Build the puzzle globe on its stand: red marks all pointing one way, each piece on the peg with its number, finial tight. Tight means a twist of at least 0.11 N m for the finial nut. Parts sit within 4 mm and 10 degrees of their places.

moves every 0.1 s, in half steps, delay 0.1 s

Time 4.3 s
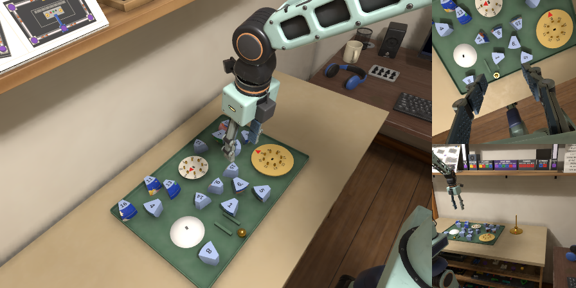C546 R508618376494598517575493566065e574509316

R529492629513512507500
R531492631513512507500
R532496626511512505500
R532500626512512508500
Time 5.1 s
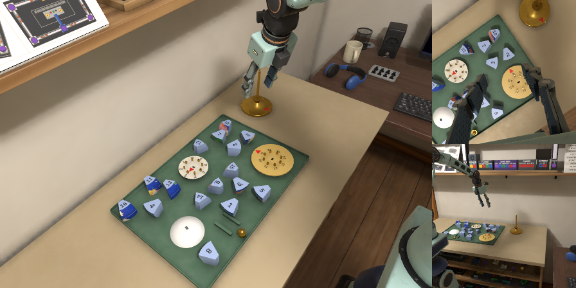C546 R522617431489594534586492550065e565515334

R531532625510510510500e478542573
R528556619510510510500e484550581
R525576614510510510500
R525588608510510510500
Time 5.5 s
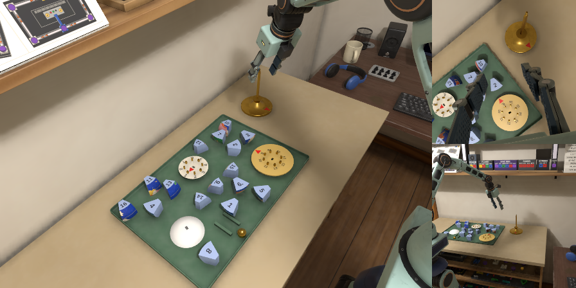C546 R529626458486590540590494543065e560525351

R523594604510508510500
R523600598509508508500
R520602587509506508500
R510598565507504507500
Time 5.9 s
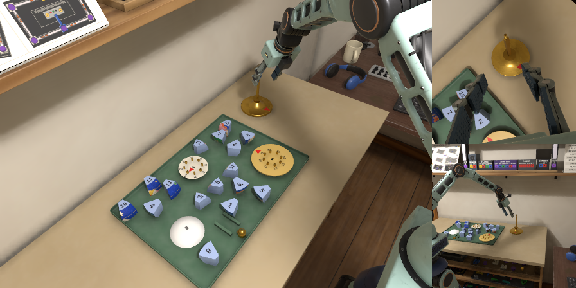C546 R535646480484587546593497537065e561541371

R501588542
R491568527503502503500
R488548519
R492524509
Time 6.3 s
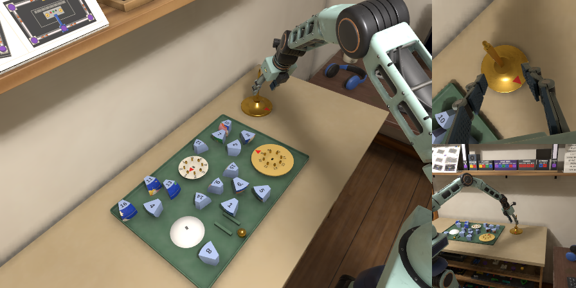C546 R536663489483586548593498535065e562556382

R496508502
hold
hold
R493510502
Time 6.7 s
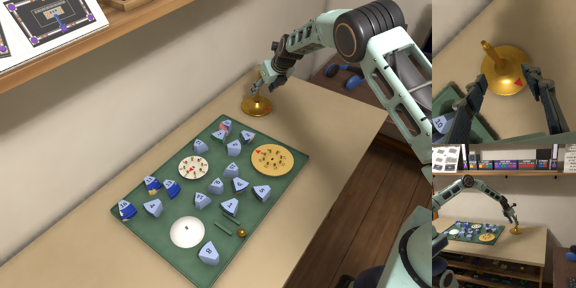C546 R535665490483586549593498535065e562559384

R490518505
R489530512
R488534519
R489542520
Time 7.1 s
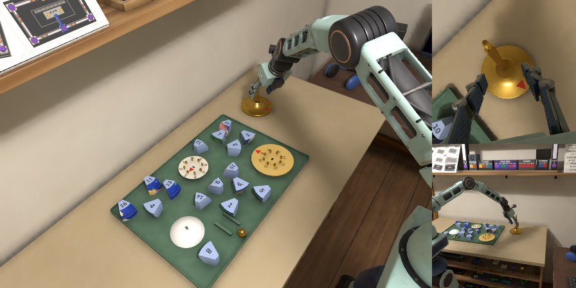C546 R534670492483586549594499535065e561563385

R489540520
R493532516
R496522513
R499510507
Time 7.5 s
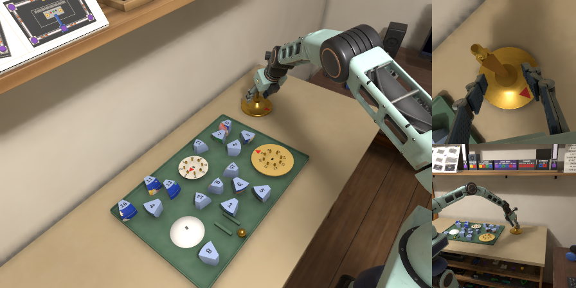C546 R532677496483586548593499535065e560573388

hold
hold
R500500500500500500460
R500500500500500500460
R500500500500500500460
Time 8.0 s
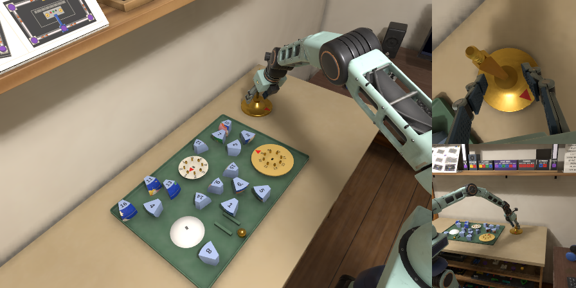C546 R531678496483586549593499535064e560575389

R499500499500500500460
R499500499500500500460
R494500497500498500490
R494500497500498500490
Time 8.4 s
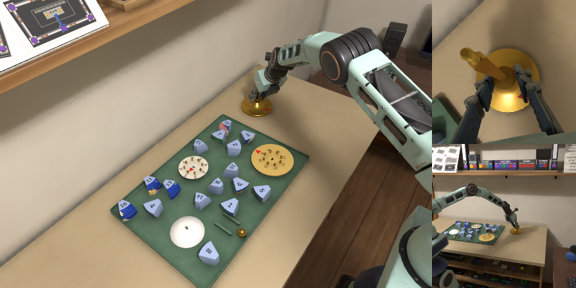C546 R532678497483586549594498535039e560575389

R494500497500498500490
R496500496
R500500492
R508500483
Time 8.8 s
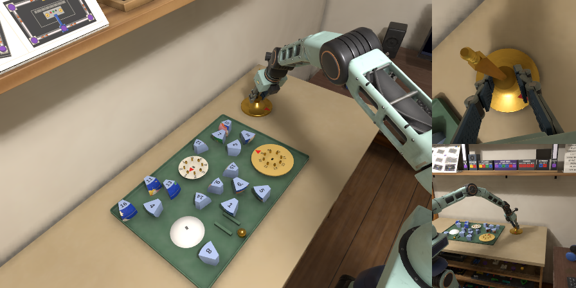C546 R532678497483585549594498535038e560575389

R522500465
R537500452
R548500443
R552498439
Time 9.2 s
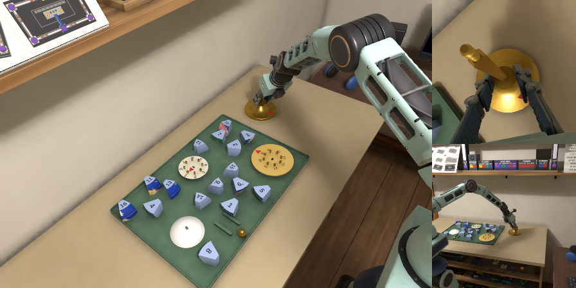C546 R537678490483585550593498536038e563567387

R552498436
R553498432
R553496435
R553498435
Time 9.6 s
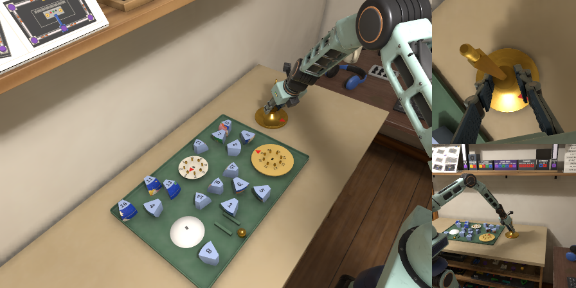C546 R546678477483585550593498536038e573555385

R551498440
R545496449
R533496462
R519496474
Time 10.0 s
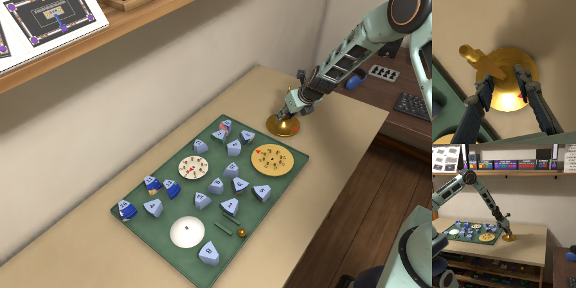C546 R555678466483585549593498536038e584548384

R512496487
hold
hold
R500500500
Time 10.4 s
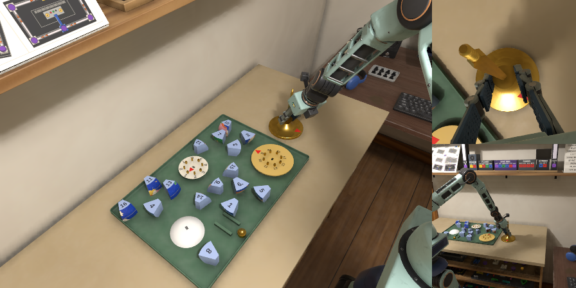C546 R557678464483586549593498536038e587546383

hold
hold
hold
R500500500500500500527
hold
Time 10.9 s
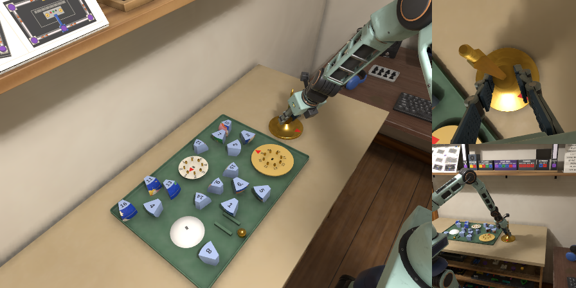C546 R557678464483586549593498536038e587547383

hold
hold
hold
hold
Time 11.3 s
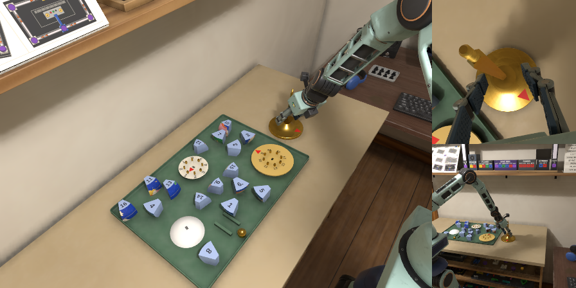C546 R557678464483586549593498536065e587547383

R501498499
R503488494
R505474486500502500500
R508452474
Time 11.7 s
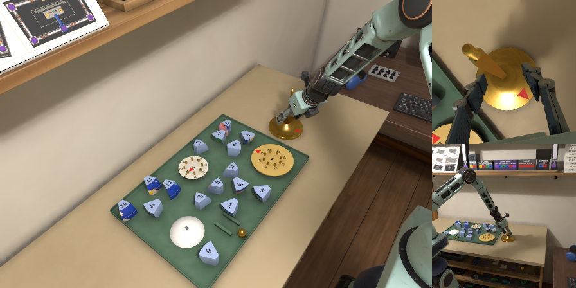C546 R558677463483586549593498536065e587546383

R512434464
R513436468
R511452474
R502474477497502500500
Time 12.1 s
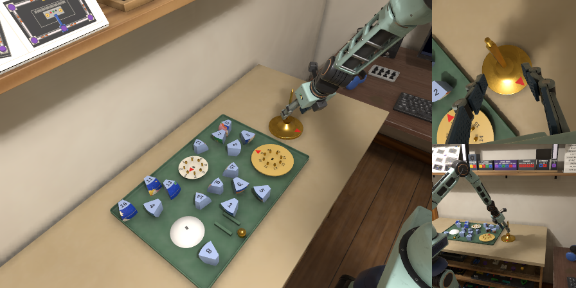C546 R560664456483585549594498535065e588535374

R492492471493508502500
R478502444487516505500
R465504415480526506500
R457502394476532508500
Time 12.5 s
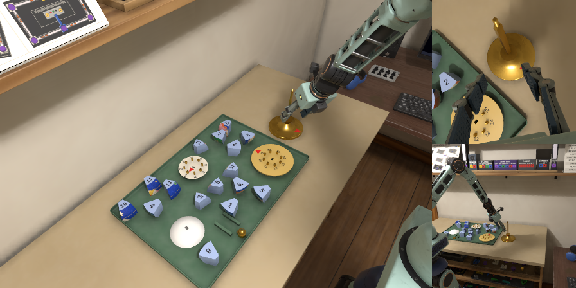C546 R557662447485588545596503527065e585530368

R451502383475536506460
R455504381476538505460
R455502381475540504460
R454500383473540502465
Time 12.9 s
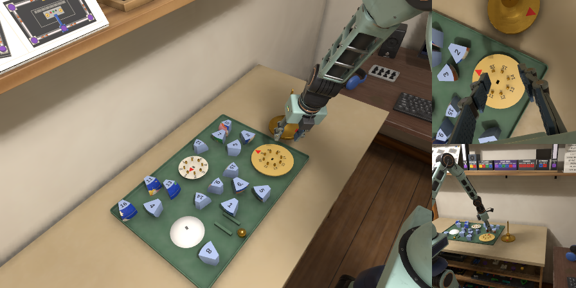C546 R547663421490594532599511499047e567524355

R451498383475540501500
R451498383476542499500
R453498384477542498500
R450502381479540496500
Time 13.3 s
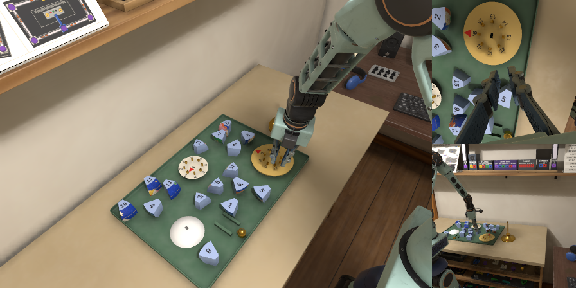C546 R537662396496599517594509467018e553522337

R451506385480540495500
R459526404483534495500
R468548426484528496500e450532480
R480554454489518498500
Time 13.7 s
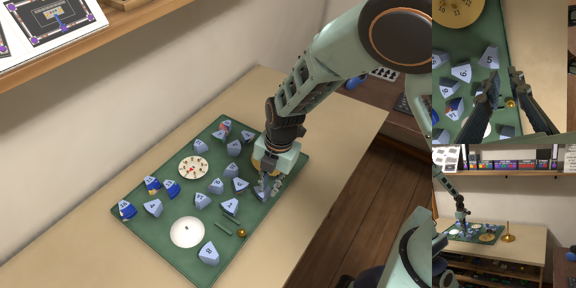C546 R527666373502600504582501442018e543524322

R491544480
R497524494
R500508500
hold
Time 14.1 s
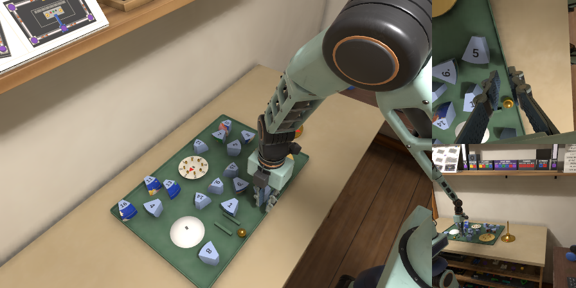C546 R525674369503600500578498438018e536530323

hold
R503514500
R506530497
R504546498
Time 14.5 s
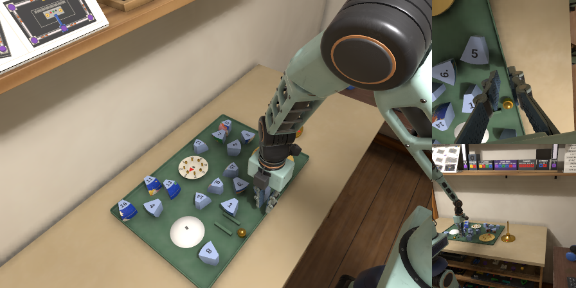C546 R526676369503600500578498438018e536530325

R500554500
R499542501
R500522500
hold
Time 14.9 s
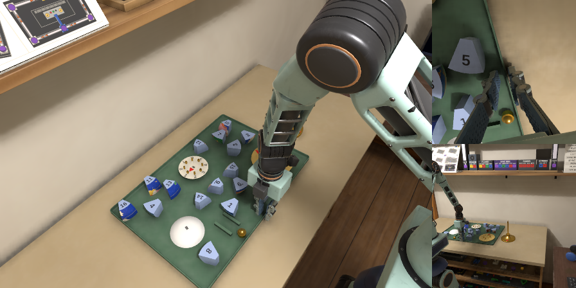C546 R526685369503600500578497438018e532536331

hold
hold
R499500501500500500482
hold
R500500500
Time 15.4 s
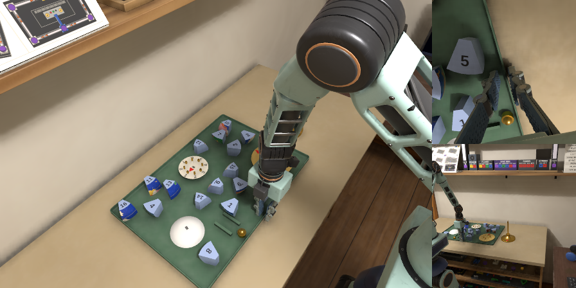C546 R526686369503600500578498438018e532536332

hold
hold
hold
R497498503
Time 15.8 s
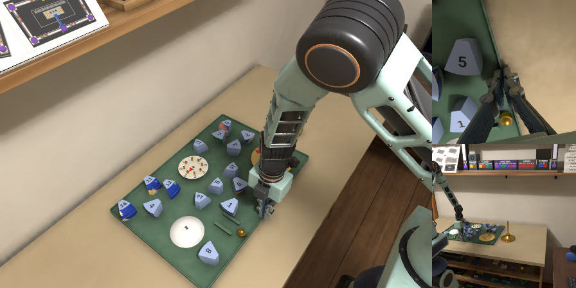C546 R526686368503600500578497438002e532537332

R503498497
R511498491
R526498478
R541498468
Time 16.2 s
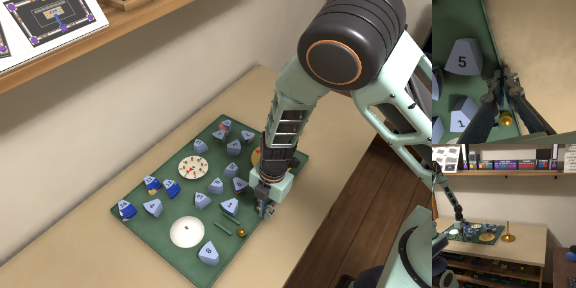C546 R527686368503600501578498438002e533536333

R539498471
R526498481
R512498490
hold
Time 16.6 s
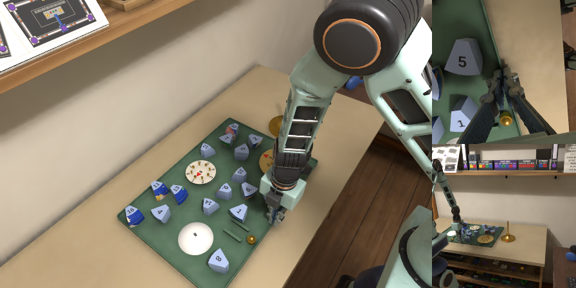C546 R533686363503600501578498438002e537533335

hold
R500500500500500500500
hold
hold
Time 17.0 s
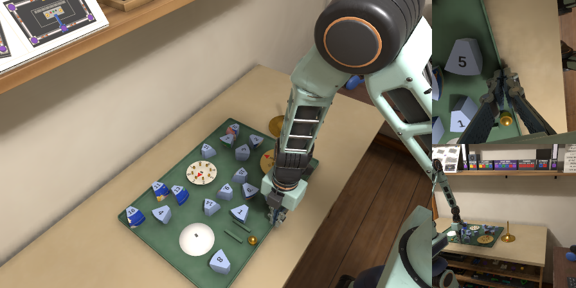C546 R534686363503600501578498438002e537533336

hold
R500500500500500500514
R500500500500500500512
hold
hold
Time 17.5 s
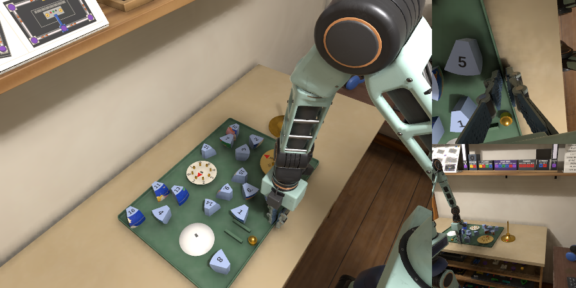C546 R534686363503600501578498438017e537533335

R500498500
R501490499
R501480496
R500470497
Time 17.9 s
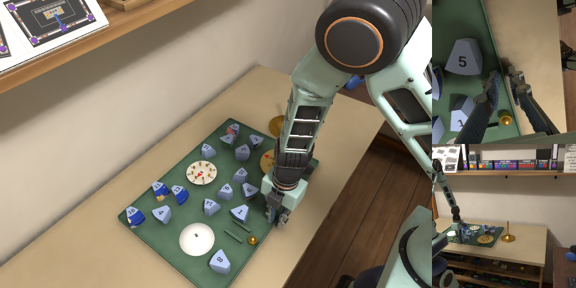C546 R534685362503600501578498438018e538532335

R496464502
R477456519
R453448538499498499500
R428460562
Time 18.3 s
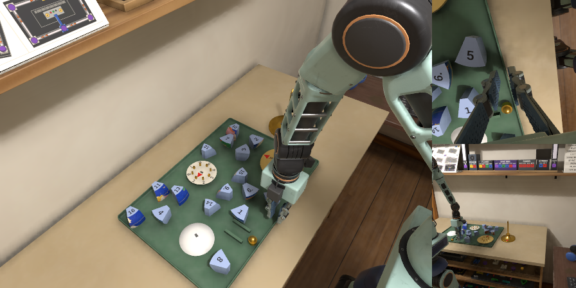C546 R532677364502600501578499438018e539528327

R408484581500496500500
R398500588500496500500
R395502588500496500540
R397500587501496501540
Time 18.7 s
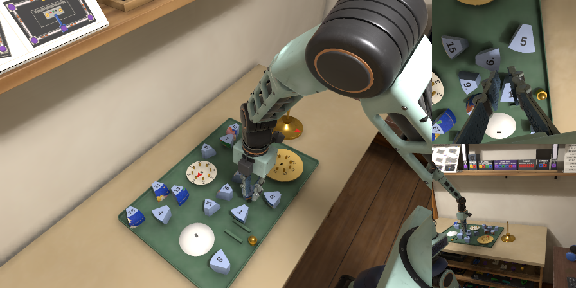C546 R514672380503600500580497440018e531535326

R395500588501496501540
R396500584501496501540e462576541
R400502577501496501539e467578543
R422502556502496504500e479562540
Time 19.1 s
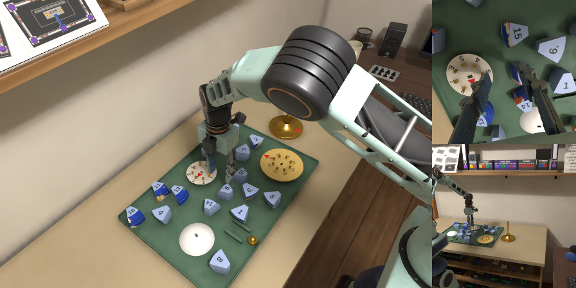C546 R492672398504600500582496442058e522551335

R450502538
R475500521
hold
hold
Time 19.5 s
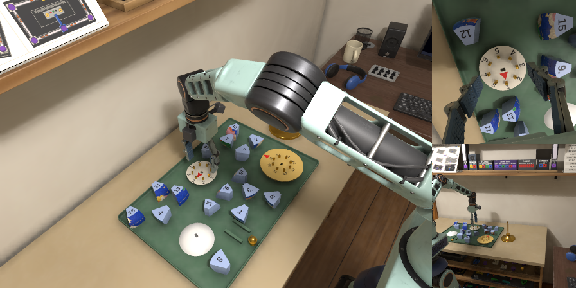C546 R480672407504600500583497444082e519561341

hold
R497512497500498500500
R494526495
R496536496
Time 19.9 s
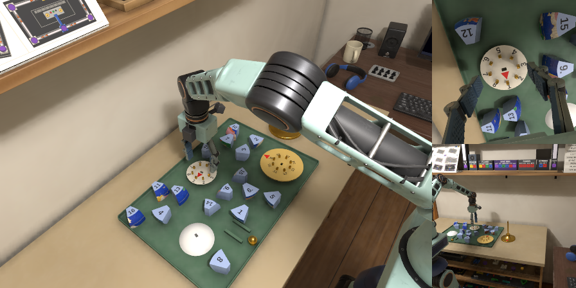C546 R479673407503600500583498444082e519561341

R499536501
R501526501
R500514500501500501468
hold
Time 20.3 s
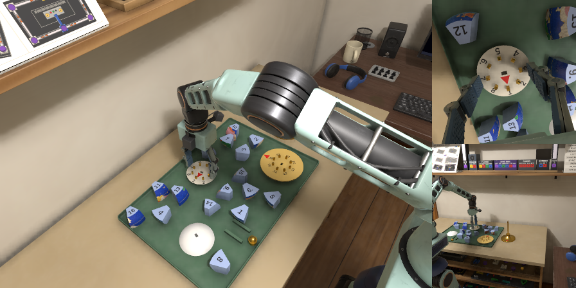C546 R479680407503600500583498444082e517566342

hold
hold
hold
hold
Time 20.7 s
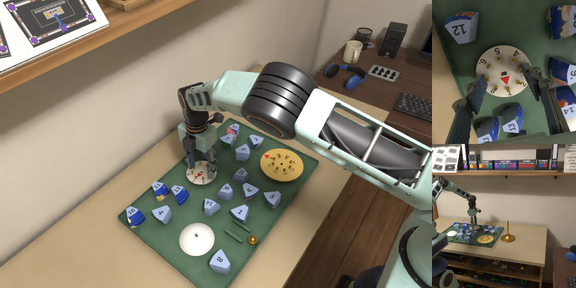C546 R479680407503600501583498444065e517565342

R500498500
R500484500
R503464503
R516438512500492500500
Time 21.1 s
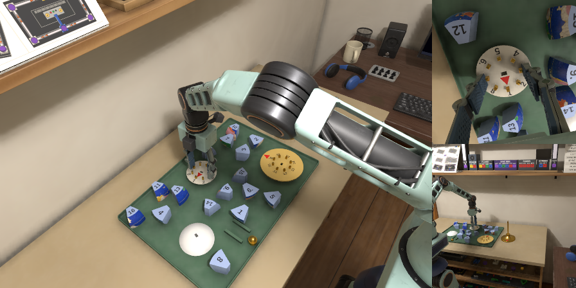C546 R479679407503600501583498444065e517565342

R530420526499480499500
R555412544499468499500
R575416557499458499500
R587420562500452500500
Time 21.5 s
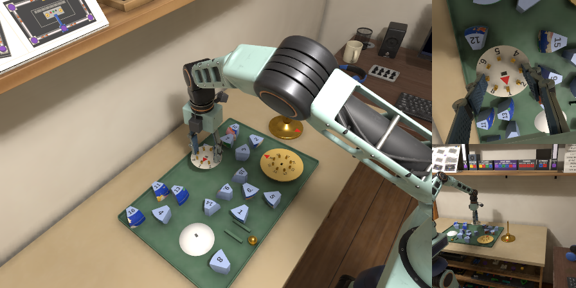C546 R486664412503600501590498457065e523554343

R592422562500450500500e553452531
R590422562499450499500
R587424562499450499500
R588428567500448500500
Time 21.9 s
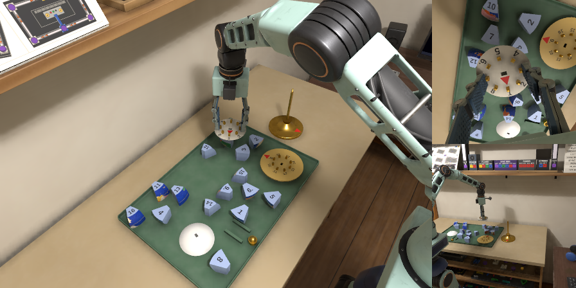C546 R505647426502600502600498492065e535543350

R593440571501446499500
R597464575501444499500
R597488578500444500500
R599498579500444500500
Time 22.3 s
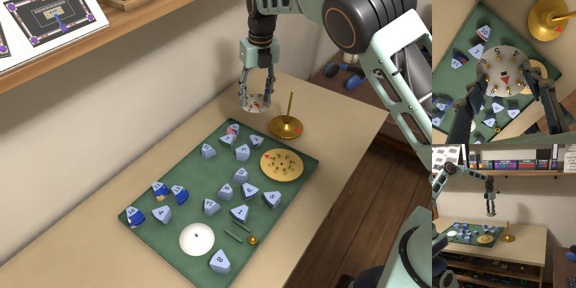C546 R525634441501600503595498532065e548539359

R600500578500442500500
R597498572500444500500
R588500567503450500500e544526550
R565504550503464500500
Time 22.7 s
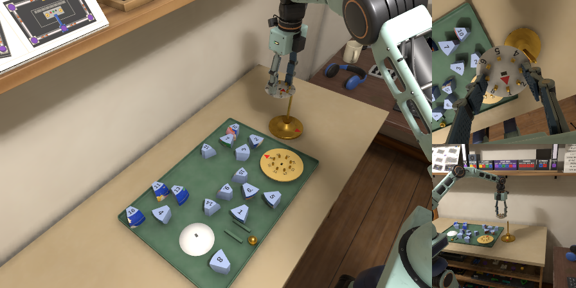C546 R546634458500600502573499569065e560544373

R539506531501476499500
R517504514501488499500
hold
hold
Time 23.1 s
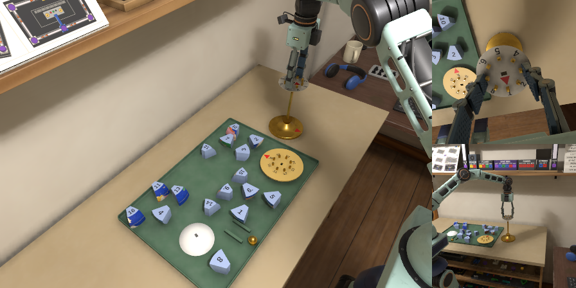C546 R556635465500600503558498582065e565548379

hold
hold
R501502499499500501500
R501504499
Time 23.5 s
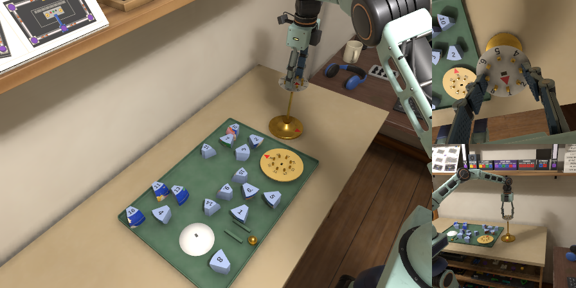C546 R556635465500600503558498582065e565548378

R501506499
R500508500
R497510500
R497510500
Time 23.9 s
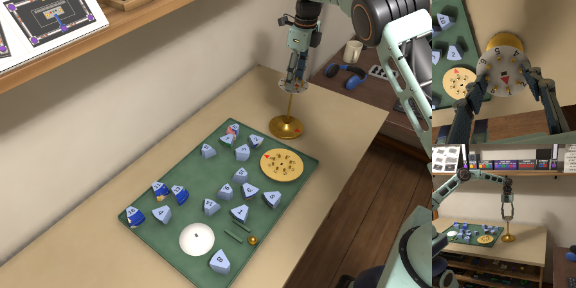C546 R556637465499600502558498582065e566548379

R499510501501500501500
R499508501
R499504501
hold
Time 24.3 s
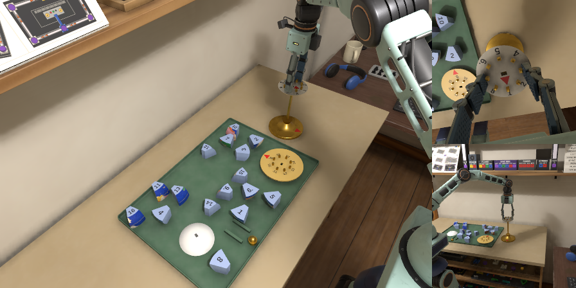C546 R556639465499600503558498582065e565549379

hold
R499508501
R499520501
R500538500
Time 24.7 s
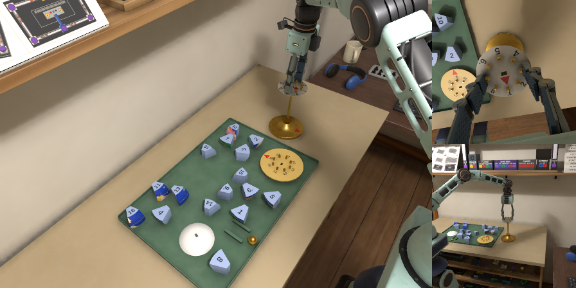C546 R556640465499600503558498582065e565549379

R499550499
R497556500
R496556499
R496558499
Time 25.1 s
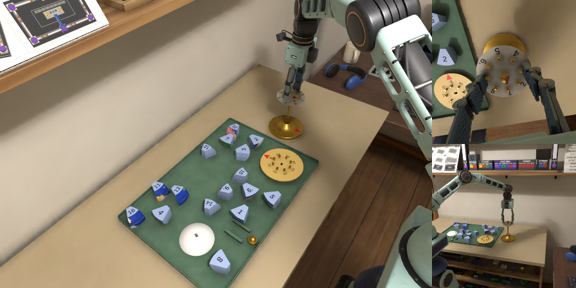C546 R556651465499600503558498582065e565552381

R497556497
R497556497
R499556499
R497548500
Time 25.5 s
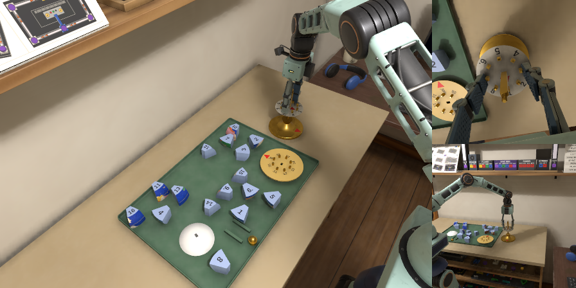C546 R556663465499600504558498582065e564557383

R496534499
R496522499
R496512499
hold
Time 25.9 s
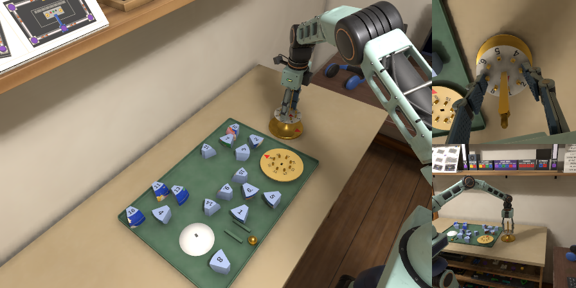C546 R556670465499600503558498582065e563561385

hold
R500500500500500500500
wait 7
R500500500500500500517
hold
hold
